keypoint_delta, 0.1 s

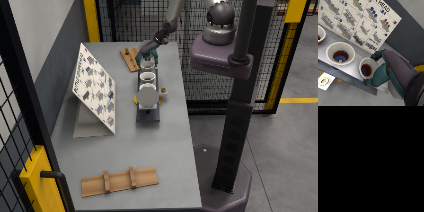R -57 881 1415, 0 100 -7, -100 0 -4, 65, tips 15 7 124, 24 88 125, 6 86 125, -10 43 56, -22 42 51. Base. Camera 1033, 0 63 77, 100 0 0

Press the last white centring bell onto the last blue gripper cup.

R500503501485499499515499500t501521499i499489500m500491499r500500500l500500500 B500500500
